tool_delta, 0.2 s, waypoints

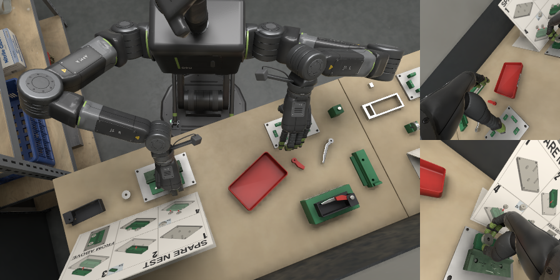R -110 953 91, -1 100 0, 16 1 -99, 22, tips 15 27 124, 25 64 125, 6 64 125, -10 43 56, -22 42 51. L 212 805 231, 0 100 0, -1 0 100, 96, tips 15 12 123, 21 -106 124, 4 -106 125, -13 -107 122, -28 -104 102. Base. Camera 1009, 0 97 23, 100 0 0

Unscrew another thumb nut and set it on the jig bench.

R500499500500501459485t501511497i499493498m500493498r500500500l500500500 L500500500 B500500500
